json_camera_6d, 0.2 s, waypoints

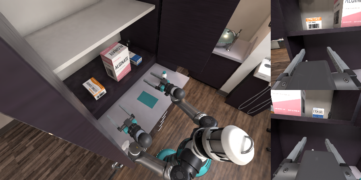R 92 -89 826, -76 -49 42, 64 -65 40, 68. L -117 122 688, -72 -54 44, 69 -63 36, 80. Camera 1254, -7 -57 -82
{"right": {"position": [0.092, -0.089, 0.826], "rotation": [-0.073, -0.577, -0.813, 0.644, -0.650, 0.404], "gripper": 0.068}, "left": {"position": [-0.117, 0.122, 0.688], "rotation": [-0.083, -0.561, -0.824, 0.693, -0.626, 0.357], "gripper": 0.080}}

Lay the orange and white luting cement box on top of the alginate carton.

{"right": {"position": [0.090, -0.101, 0.809], "rotation": [-0.072, -0.577, -0.814, 0.644, -0.650, 0.403], "gripper": 0.068}, "left": {"position": [-0.119, 0.110, 0.671], "rotation": [-0.083, -0.561, -0.824, 0.693, -0.626, 0.357], "gripper": 0.080}}
